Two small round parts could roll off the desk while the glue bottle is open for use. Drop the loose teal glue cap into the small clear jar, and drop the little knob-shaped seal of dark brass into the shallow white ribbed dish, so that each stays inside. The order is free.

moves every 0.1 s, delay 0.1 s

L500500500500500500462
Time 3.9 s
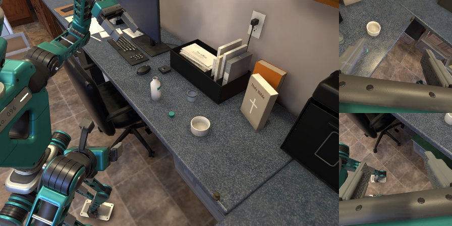C545 R451634348504565576600497498094e415647263 L461596444565563456453487413094e395622495

L503508500500499500500
L507521501501498500500
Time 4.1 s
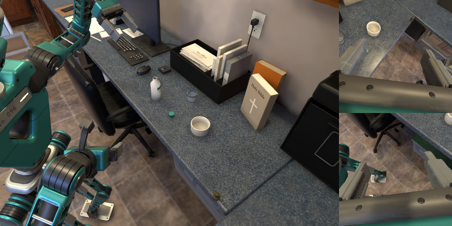C545 R451634348504565576600497498094e415647263 L462596444565562456453487412091e395622495

L511533501501496501500
L514542501502495501500
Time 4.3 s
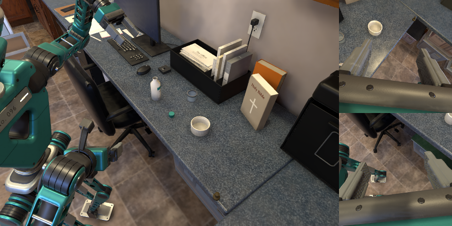C545 R451634348504565576600497498094e415647263 L464602444565563458455488411073e393625495

L516547502502494501500
L517549503502492501500
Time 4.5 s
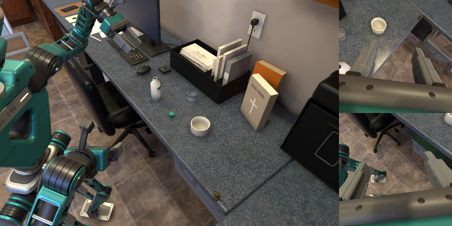C545 R451634348504565576600497497094e415647263 L467612444566564462459489409056e390630494

L517549502503491502500e483510497
L517549502503491502500e485504498
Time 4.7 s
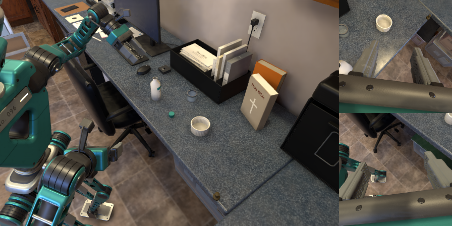C545 R451634348504565576600497497094e415647263 L471623445568566467465490407056e387634493

L518550503503491501500e489503498
L518549503503491501500e494500500
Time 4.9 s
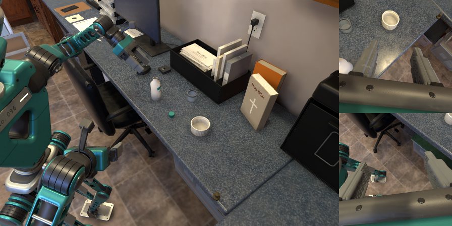C545 R451634348504565576600497497094e415647263 L475635445569567473472491404056e383635492

L517549503503491502500e499495502
L518549503503491502500
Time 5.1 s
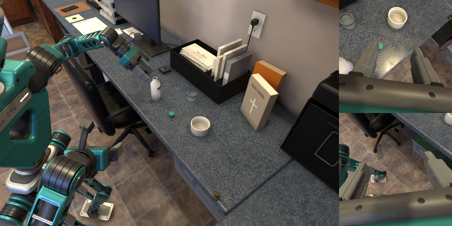C545 R451634348504565576600497497094e415647263 L479646446570569480478493403056e382635492

L518549503503491501500
L519549503502491501500
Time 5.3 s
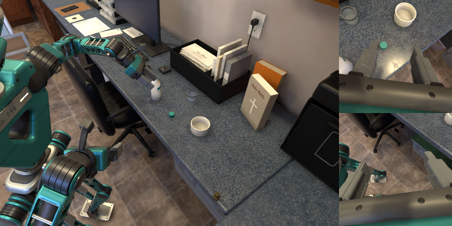C545 R451634348504565576600497497094e415647263 L483657446570570486485495401056e383633493

L517542502502492501500
L513531502502495501500e521484504
